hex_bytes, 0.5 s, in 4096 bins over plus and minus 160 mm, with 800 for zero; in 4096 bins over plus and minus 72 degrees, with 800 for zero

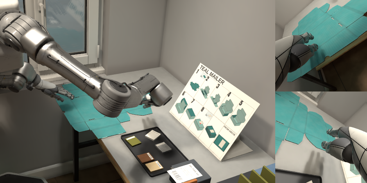R 120 941 1437, -2 99 14, -15 -14 98, 44, tips 27 93 113, 28 148 113, 5 158 117, -17 146 115. L -350 988 1537, 3 100 2, -89 3 -45, 39, tips 30 -104 101, 29 -155 104, 5 -165 110, -19 -156 106. Base. Camera 1775, 4 50 87, 100 -8 0

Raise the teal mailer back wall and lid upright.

7358129127FF80F79EA2380B8387C980B8067F380681A7F08008008008358609028008008009EE800800800800800800800800800800800800800800800
